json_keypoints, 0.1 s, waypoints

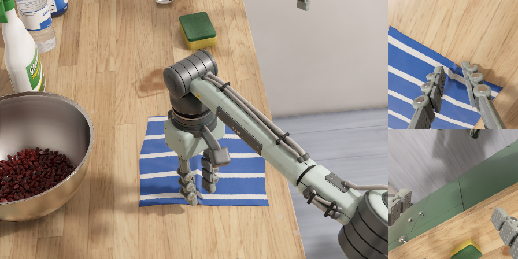R 481 19 1060, 0 0 -100, 0 100 0, 116. L 412 484 950, 0 0 -100, 16 99 0, 28. Camera -78 1001 1771, 50 -52 -69, -76 -65 -6
{"right": {"points": [481.0, 19.2, 1180.2, 481.0, -48.8, 1060.2, 481.1, 87.2, 1060.2]}, "left": {"points": [412.0, 484.2, 1070.4, 415.4, 508.0, 950.4, 407.7, 460.8, 950.3]}}

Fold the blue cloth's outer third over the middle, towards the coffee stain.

{"right": {"points": [481.1, 19.2, 1180.0, 481.1, -48.8, 1060.0, 481.2, 87.2, 1060.0]}, "left": {"points": [410.5, 485.9, 1068.4, 399.2, 507.0, 948.4, 421.3, 464.7, 948.4]}}
